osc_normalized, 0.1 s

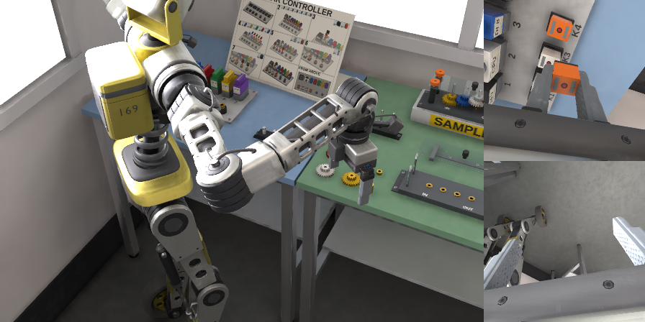R 290 -475 352, 0 0 -100, 0 -100 0, 110. L 157 409 110, 0 0 -100, -70 -71 0, 27. Base. Camera -230 -1254 1232, 26 70 -67, 92 -38 -4

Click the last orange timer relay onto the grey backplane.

[0.000, 0.000, 0.000, 0.000, 0.000, 0.000, -1.00, -0.079, 0.141, -0.013, -0.008, -0.004, -0.039, 0.99, 0.000, 0.000, 0.000]
